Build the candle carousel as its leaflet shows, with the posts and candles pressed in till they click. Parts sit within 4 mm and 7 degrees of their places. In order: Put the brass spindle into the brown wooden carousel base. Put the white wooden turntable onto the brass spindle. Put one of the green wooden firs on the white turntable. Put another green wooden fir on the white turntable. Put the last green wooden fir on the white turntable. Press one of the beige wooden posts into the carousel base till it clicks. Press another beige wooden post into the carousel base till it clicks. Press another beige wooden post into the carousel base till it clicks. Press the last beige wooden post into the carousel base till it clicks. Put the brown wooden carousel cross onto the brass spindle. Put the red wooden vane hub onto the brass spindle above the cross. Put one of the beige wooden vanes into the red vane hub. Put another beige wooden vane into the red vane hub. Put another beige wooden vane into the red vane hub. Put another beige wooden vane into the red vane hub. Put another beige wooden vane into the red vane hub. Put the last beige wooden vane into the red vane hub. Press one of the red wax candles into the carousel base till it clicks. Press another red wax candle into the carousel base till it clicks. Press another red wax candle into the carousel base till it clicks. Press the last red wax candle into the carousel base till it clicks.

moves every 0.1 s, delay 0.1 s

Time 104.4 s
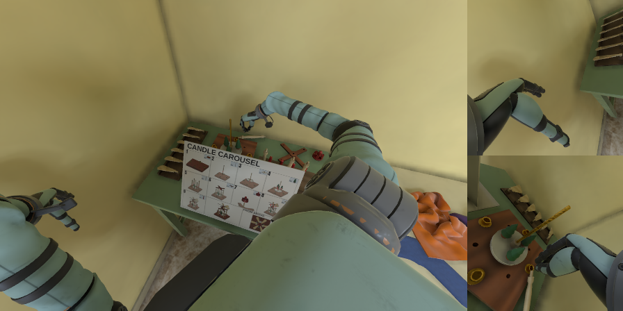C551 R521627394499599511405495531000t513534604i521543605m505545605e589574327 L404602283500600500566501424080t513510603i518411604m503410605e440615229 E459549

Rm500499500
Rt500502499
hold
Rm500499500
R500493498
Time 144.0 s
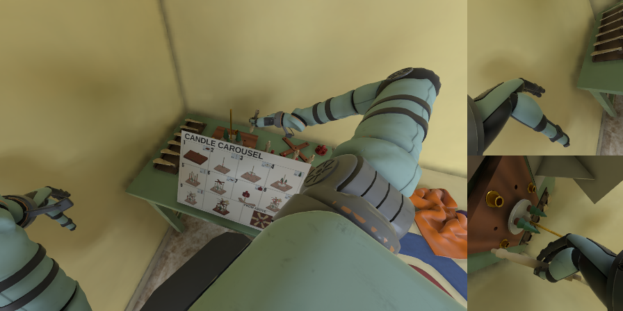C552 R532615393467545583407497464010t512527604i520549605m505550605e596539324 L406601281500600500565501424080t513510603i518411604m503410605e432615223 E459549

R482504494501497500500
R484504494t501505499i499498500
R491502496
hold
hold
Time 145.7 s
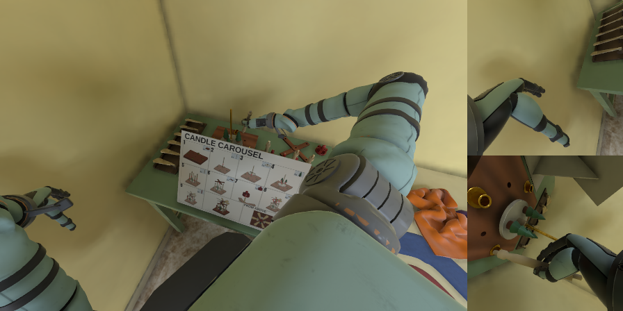C552 R524615392468546583406497466010t513527604i520549606m505550605e595542326 L406601281500600500565501424080t513510603i518411604m503410605e433615223 E459549

R499485509494516499500
R498486508493516500500
R497489505493516500500t500503499m500498499
R497491502493517500500
R498494500493517501500
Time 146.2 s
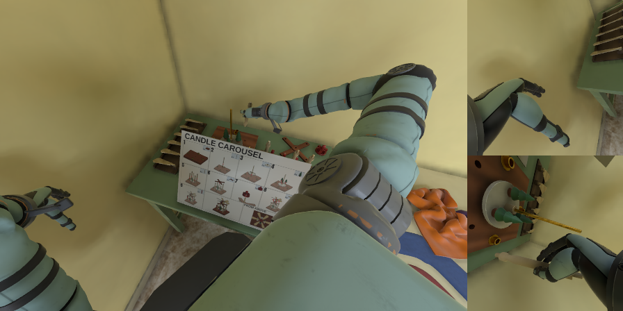C552 R524609397490555583400496491010t513527604i520549606m505550605e594538326 L406601281500600500565501424080t513510603i518411604m503410605e433615223 E459549

R498497498493517501500i500499499
R498500495493518501500
R498501492493518502500
R499503490493516502500
R499506489494515502500
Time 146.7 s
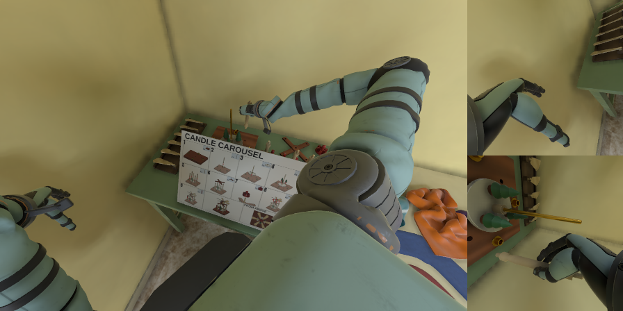C552 R524609396517567572404495528010t513527604i520549605m505549605e591536329 L406601281500600500565501424080t513510603i518411604m503410605e433615223 E459549

R499507489496513502500
R500507491497510502500
R499509493498507502500
R499510495499504501500
R500511497
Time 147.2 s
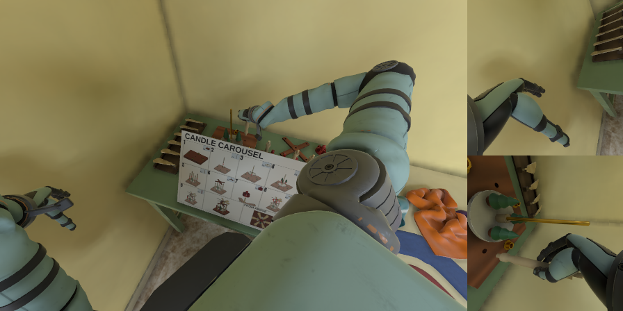C552 R524614392528573562412494547010t513527604i520549605m505549605e588540331 L406601281500600500565501424080t513510603i518411604m503410605e433615223 E459549

R500511498
R500506499
hold
R500498498
hold
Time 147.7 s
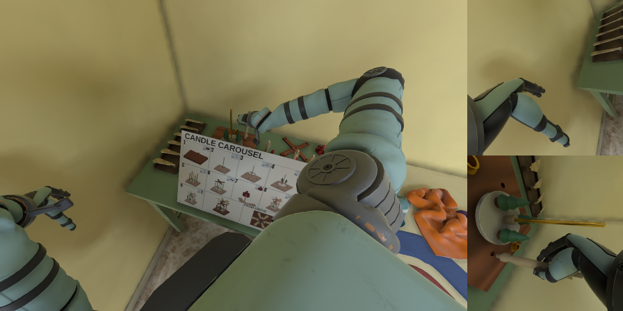C552 R524619391529574561413494549010t513527604i520549605m505549605e587543332 L406601281500600500565501424080t513510603i518411604m503410605e433615223 E459549

hold
hold
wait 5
R500498499499500500500
R500498499498500500500
R500498499497500500500
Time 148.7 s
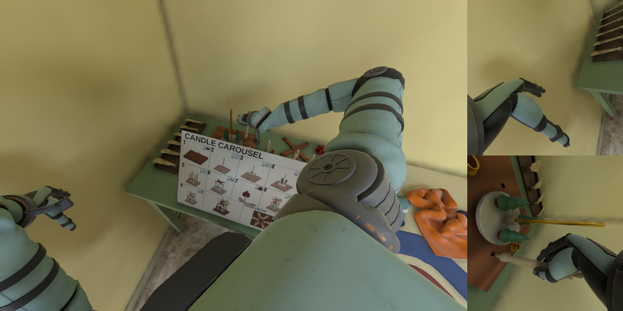C552 R524619391529574561413494549010t513527604i520549605m505549605e587543332 L406601281500600500565501424080t513510603i518411604m503410605e433615223 E459549

R499498499497500500500
R499499499498500500500
R499499499498500500500
R500499499498500499500
R500500499498500499500
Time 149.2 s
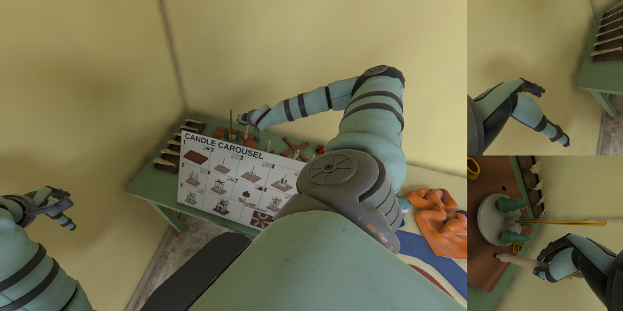C552 R524620391530577556413497549010t513527604i520549605m505549605e587542332 L406601281500600500565501424080t513510603i518411604m503410605e433615223 E459549

hold
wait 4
R500499498
R499500498
R499501498
R500502498
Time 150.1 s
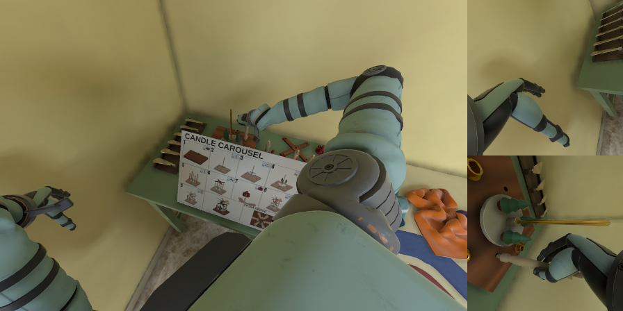C552 R524621391530578555413499550010t513527604i520549605m505549605e586542333 L406601281500600500565501424080t513510603i518411604m503410605e433615223 E459549

R500503498
R500503499
hold
hold
hold
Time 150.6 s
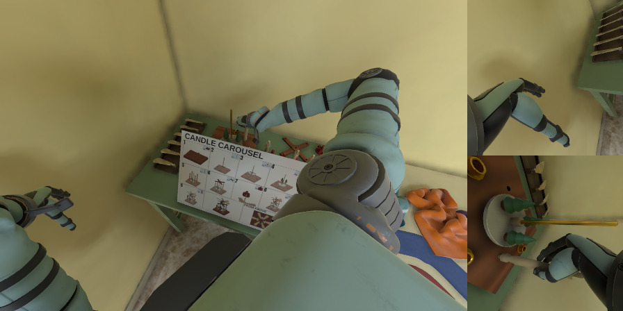C552 R523623391530578555413499550010t513527604i520549605m505549605e586544333 L406601281500600500565501424080t513510603i518411604m503410605e433615223 E459549

hold
hold
hold
hold
hold
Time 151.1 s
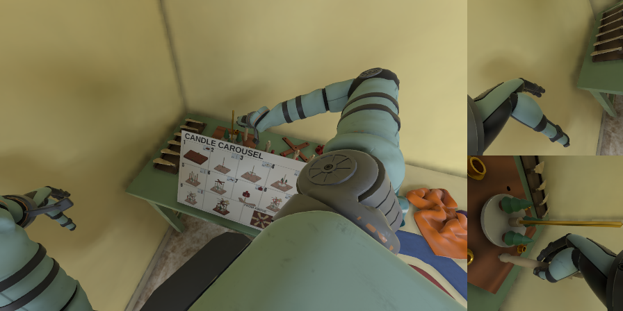C552 R523623391530578555413499550010t513527604i520549605m505549605e586544333 L406601281500600500565501424080t513510603i518411604m503410605e433615223 E459549

hold
hold
hold
hold
hold
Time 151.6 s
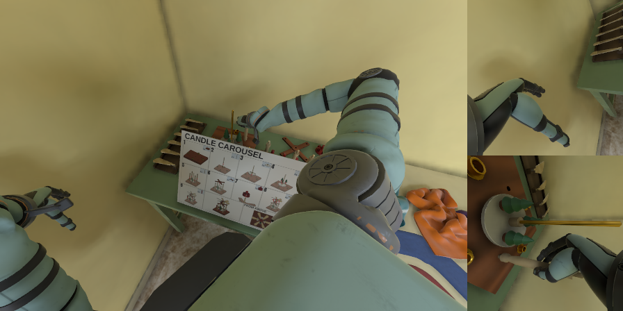C552 R523623391530578555413499550010t513527604i520549605m505549605e586544333 L406601281500600500565501424080t513510603i518411604m503410605e433615223 E459549

hold
hold
hold
hold
R500503499
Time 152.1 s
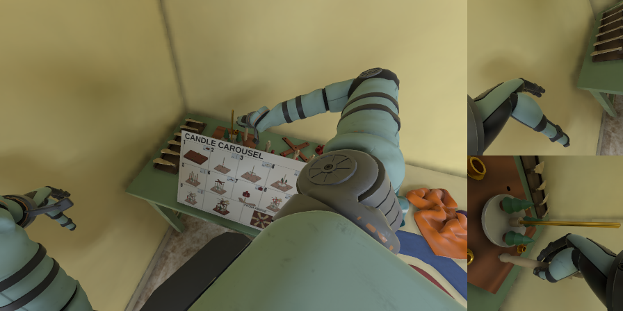C552 R523623391530578555413499550010t513527604i520549605m505549605e586544333 L406601281500600500565501424080t513510603i518411604m503410605e433615223 E459549

R500508499t500506499m500497499
R500509499
R500508498i500498500
R500505498t501505499
hold
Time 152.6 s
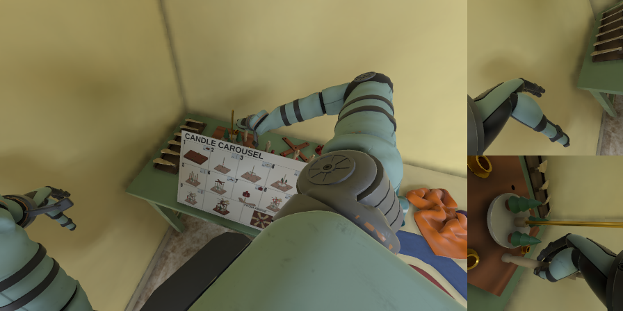C552 R523626391530578555413499550009t512527604i520549605m505550605e585547334 L406601281500600500565501424080t513510603i518411604m503410605e433615223 E459549

R500497499t502506498m500496498
R500494499
R500492499
R500492499t500505499m500497499
R500494499
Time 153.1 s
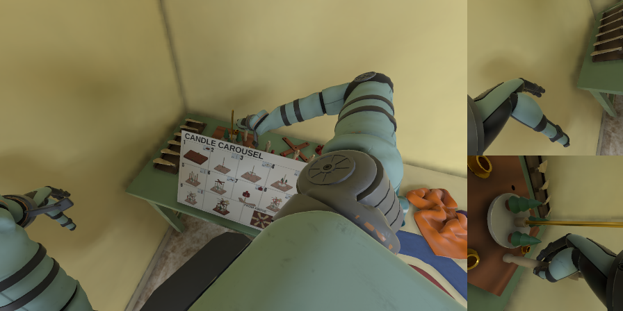C552 R523626391530578555413499550009t513527604i520549606m506550605e585546334 L406601281500600500565501424080t513510603i518411604m503410605e433615223 E459549

hold
hold
hold
hold
R499500498
R499502498
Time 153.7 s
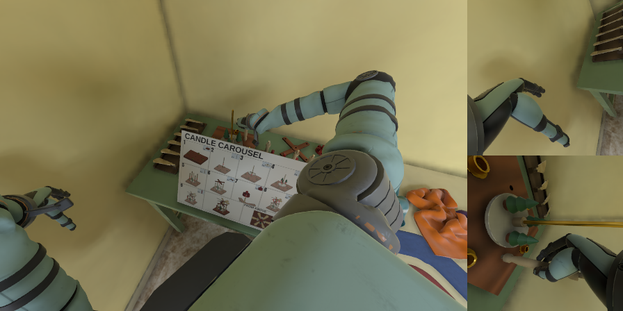C552 R523625391530578555413499550010t513527605i520549606m506550606e585545334 L406601281500600500565501424080t513510603i518411604m503410605e433615223 E459549

R500503499
R500503499e497501502
Re497499502
Rt501504499
Rt500501500i500499500m500499500
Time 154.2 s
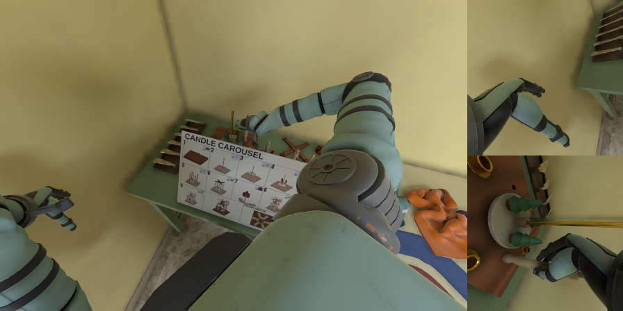C552 R523627391530578555413499549010t513527605i520549606m506550606e584546334 L406601281500600500565501424080t513510603i518411604m503410605e433615222 E459549

R500498499t500499500i500501500m500501500
Rt500499500i500502500m500501500
Rt500498500i500502500m500502500
Rt500498500i500503500m500503500
Rt500495500i500507500m500506500
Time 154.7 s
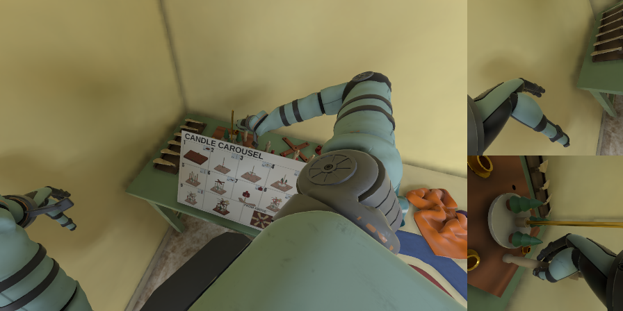C552 R523627391530578555413499550013t513525605i520551606m506551606e584546334 L406601281500600500565501424080t513510603i518411604m503410605e433615223 E459549

Rt500491500i500511500m500510500
Rt500493500
Ri500505500
Rt500499500
hold
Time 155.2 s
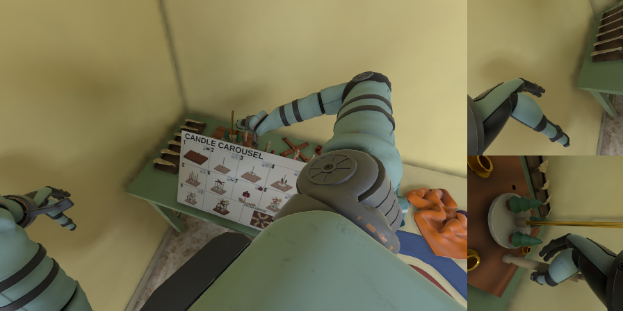C552 R523627391530578555413499550032t513517605i520562606m506562606e584546334 L406601281500600500565501424080t513510603i518411604m503410605e433615223 E459549

R500497499500500501500
R500494499497501502500
R501490499495503504500
R502487500492504506500
R502486501490505508500
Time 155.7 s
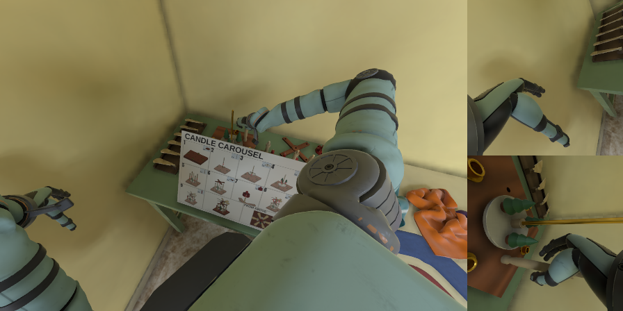C552 R523625391528582550415498552033t512517605i520562606m506562606e585544334 L406601281500600500565501424080t513510603i518411604m503410605e433615223 E459549

R501486501488506509500
R502486501487507509500
R501487501487507510500
R501489501487506510500
R502491501487506510500
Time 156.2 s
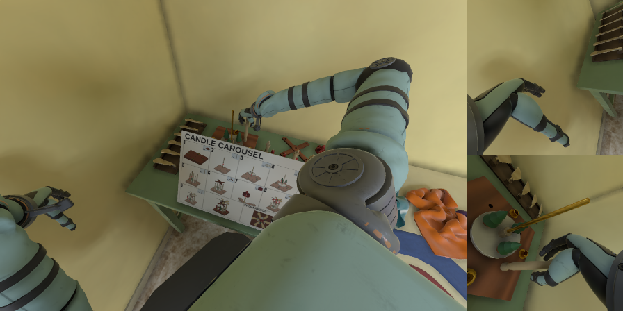C552 R524619392517595526422497563033t512517605i520562606m506562606e587538332 L406601281500600500565501424080t513510603i518411604m503410605e433615223 E459549

R502492501488506510500
R501494500489506509500
R500495499490505507500
R500496500493504505500
R500497500495503504500
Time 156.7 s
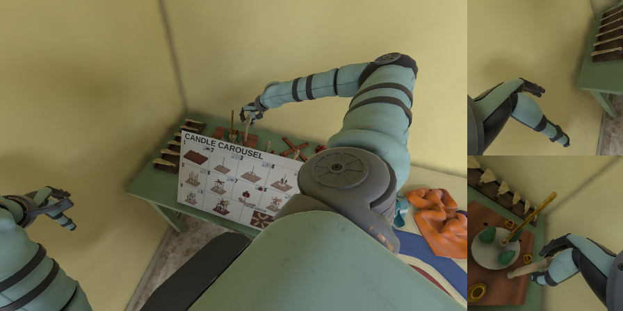C552 R524617392503600504430499571033t512517605i520562606m506562606e587536331 L406601281500600500565501424080t513510603i518411604m503410605e433615223 E459549

hold
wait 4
R500498498
R500497498t500504500i500496500m499496500
Rt500507500i500494500m499494500
R500498498i500493500m500494500
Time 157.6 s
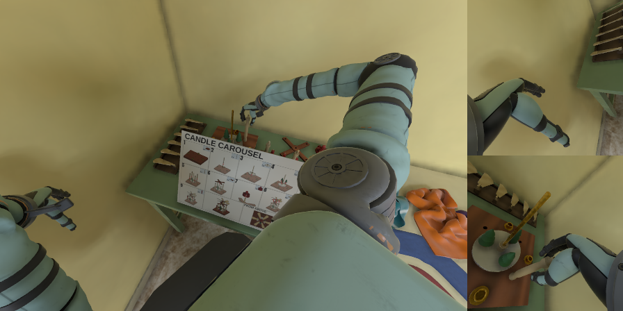C552 R524616392500600501431500572031t513518605i520561606m506561606e587536331 L406601281500600500565501424080t513510603i518411604m503410605e433615223 E459549

Rt500506499i500493499m500493499
Rt500505499i500493499m500493499
Rt500505500i500494500m500494500
Rm500495500
Rt500503500i499495500m500495500
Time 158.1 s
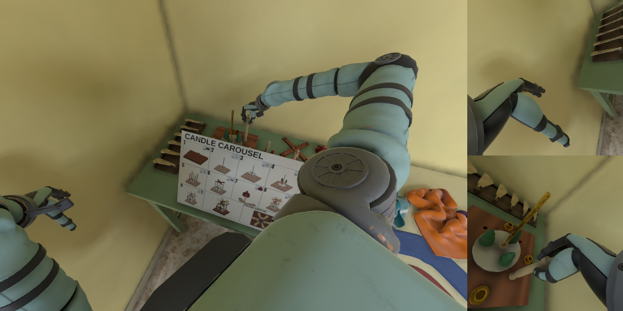C552 R524616392500600501431500572012t513527604i520550605m505551605e587536331 L406601281500600500565501424080t513510603i518411604m503410605e433615223 E459549

Rt500505500i499494500m500494500
Rt500501500i500494500m500499500
Rt500503499i500499499m500499499
hold
Ri499501499
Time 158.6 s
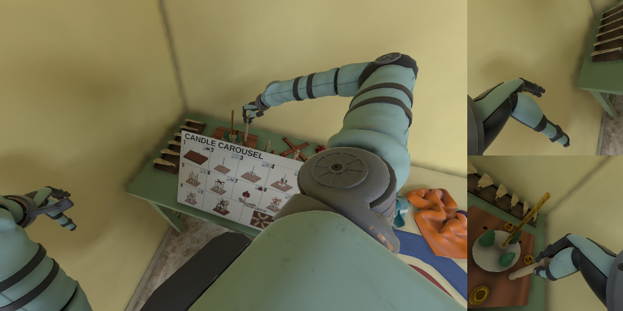C552 R524616392500600501431499572007t513527605i521546606m505547606e587536331 L406601281500600500565501424080t513510603i518411604m503410605e433615223 E459549

hold
hold
hold
R499502498t501505499i500498499m500497499
R499505498
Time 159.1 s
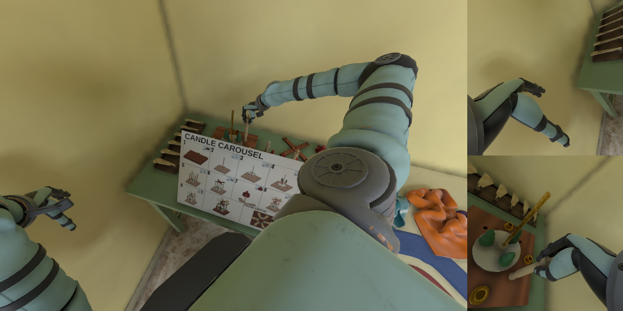C552 R524616392500600501431500572007t513528605i520547605m505548606e587536331 L406601281500600500565501424080t513510603i518411604m503410605e433615223 E459549

R499504498m500498499
R500501499
R500498499i499497500m500498499
R500495498t500506498
R500493498i499497499
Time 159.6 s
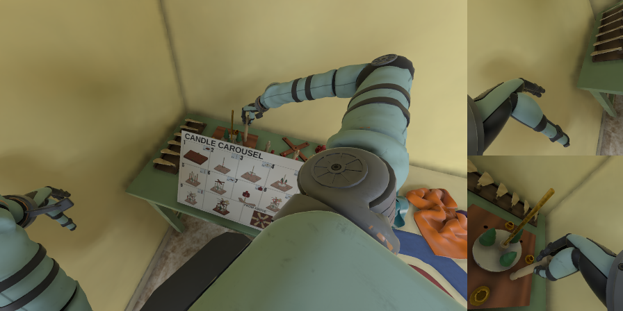C552 R524618392500600501431499572006t513528605i520547605m506547605e586537332 L406601281500600500565501424080t513510603i518411604m503410605e433615223 E459549

R499492498
R499493497
hold
R499496498
Ri500499500m499495498
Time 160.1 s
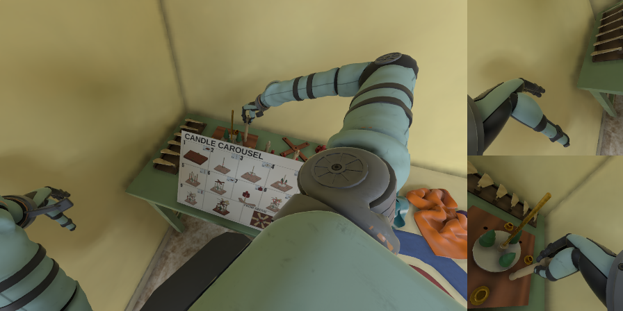C552 R524616392500600501431500572006t513529604i520546605m506548606e587536331 L406601280500600500565501424080t513510603i518411604m503410605e433615222 E459549

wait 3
Rt500504499m500497498
hold
R500496497
hold
R499497498t499504499
hold
Rt500503499m500497499
Rt500501500i500500499m500499500
Rt501500500i500501500m500501500
Rt500499500i500502500m500501500
Rt500498500i500503501m500502500
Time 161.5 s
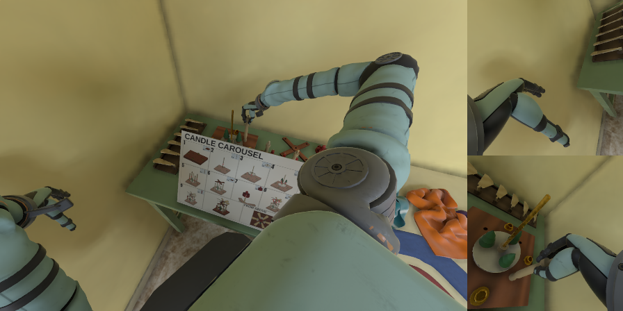C552 R524616392500600501431499572008t513528605i520547605m505549606e587536331 L406601280500600500565501424080t513510603i518411604m503410605e433615222 E459549

Rt500498500i500503501m500503500
Rt500495500i500507500m500506500
Rt500491500i500512500m500510500
Rt500493500
hold
hold
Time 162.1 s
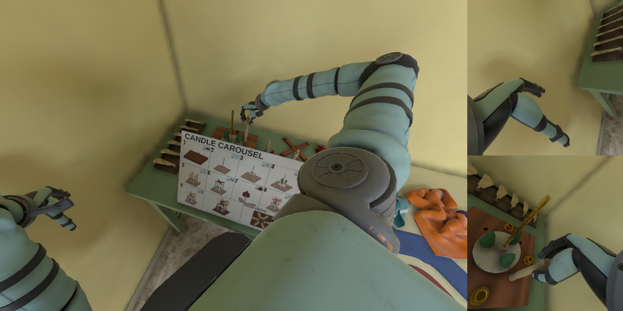C552 R524616392500600501431499572027t513519605i520559606m505559606e587536331 L406601281500600500565501424080t513510603i518411604m503410605e433615223 E459549

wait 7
R500499499
hold
hold
R500498498
hold
R500497498
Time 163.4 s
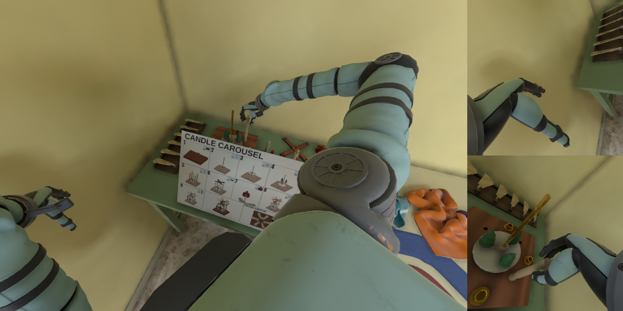C552 R524616392500600501431500572030t513518605i520561606m505561606e587536331 L406601281500600500565501424080t513510603i518411604m503410605e433615223 E459549

R500492499
R500486499
R501480499
R501476499
R500477498
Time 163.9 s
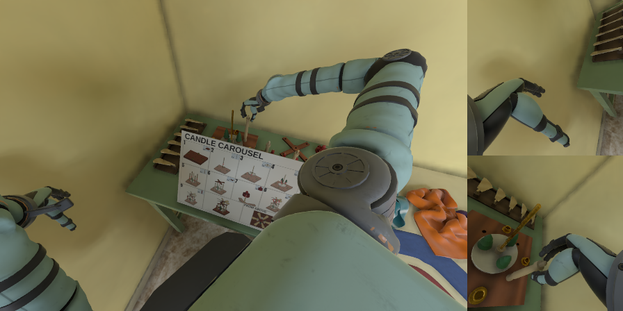C552 R524610392500600501431499572030t513518605i520561606m505561606e588534330 L406601281500600500565501424080t513510603i518411604m503410605e433615222 E459549

R500480498
R500488498
R500495499
hold
hold
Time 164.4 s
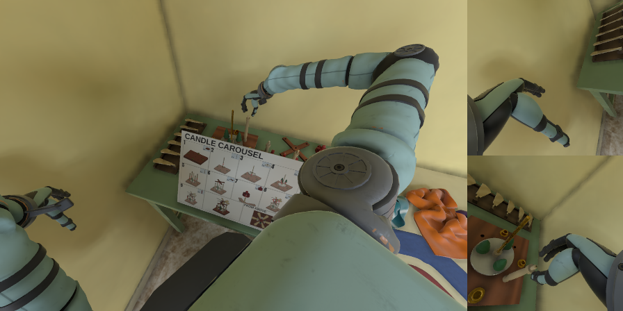C552 R524604392500600501431499572030t513518605i520561606m505561606e590531328 L406601281500600500565501424080t513510603i518411604m503410605e433615223 E459549

hold
hold
Re496493501
hold
Re495494502
R500499498e494492502
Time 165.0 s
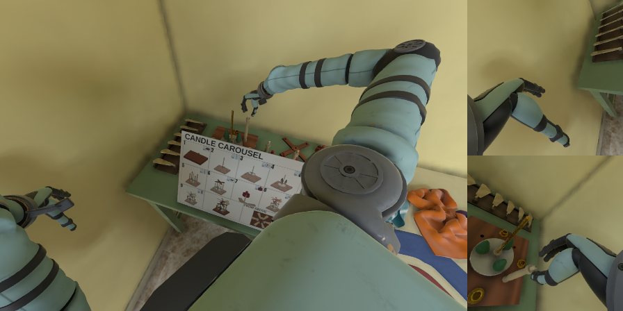C552 R524604392500600501431500572030t513518605i520561606m505561606e589530328 L406601281500600500565501424080t513510603i518411604m503410605e432615222 E459549

Re493491502
hold
Re493492502
Re490488503
Re490488503
